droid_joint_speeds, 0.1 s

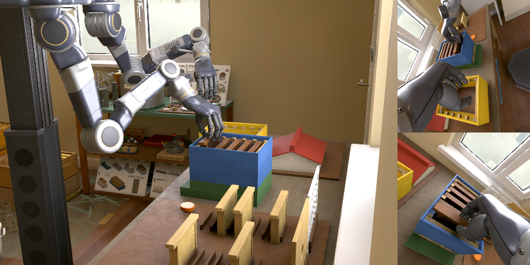R joints -15 20 -36 97 -26 -93 62, 456 11 181, 10 2 -100, 96 -27 9, 15, tips 15 32 124, 21 62 125, 4 62 125, -13 62 122, -28 58 110. L joints 75 49 -62 92 84 -102 -69, 405 312 242, 0 -1 -100, -22 98 -1, 29, tips 15 -25 124, 21 -69 126, 4 -69 126, -12 -69 121, -28 -71 109. Torso joints 727. Base. Camera 550 -1387 605, -9 95 -28, 100 9 -2

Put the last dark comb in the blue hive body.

[0.02, -0.06, -0.01, -0.04, -0.03, 0.10, 0.02, 1.00, 0.000, 0.000, 0.000, 0.000, 0.000, 0.000, 0.000, 0.000, 0.000, 0.003, -0.014, -0.011, 0.000, 0.000, 0.000, 0.00, 0.00, 0.00, 0.00, 0.00, 0.00, 0.00, 0.70, 0.000, 0.000, 0.000, 0.000, 0.000, 0.000, 0.000, 0.000, 0.000, 0.000, 0.000, 0.000, 0.000, 0.000, 0.000, 0.000, 0.000, 0.000, 0.00]
